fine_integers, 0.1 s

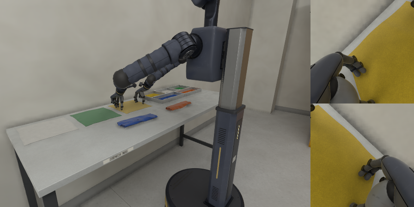R 594 52 816, 2 1 -100, 99 12 2, 55, tips 15 12 124, 24 82 125, 6 82 125, -10 40 66, -21 39 60. L 598 252 815, 2 -1 -100, -99 15 -2, 56, tips 15 -11 124, 24 -82 126, 6 -82 125, -10 -40 66, -21 -39 60. Base. Camera -443 955 1211, 66 -69 -29, -72 -69 0
59402,5234,81552,20720,23454,328,5535,1478,1199,12426,2378,8220,12539,596,8248,12490,-984,3995,6595,-2096,3926,5977,59846,25173,81537,-20382,23763,-256,5593,1513,-1117,12429,2365,-8190,12553,643,-8232,12526,-978,-4031,6624,-2148,-3892,5996,0,0,0

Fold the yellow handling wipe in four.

59414,5237,81238,20711,23436,333,5116,1476,1595,12424,2378,7820,12539,596,7848,12490,-988,3995,6595,-2067,3928,5992,59838,25290,81145,-20372,23752,-257,5062,1513,-1615,12429,2365,-7790,12553,643,-7832,12526,-982,-3985,6556,-2114,-3915,6028,5,0,0
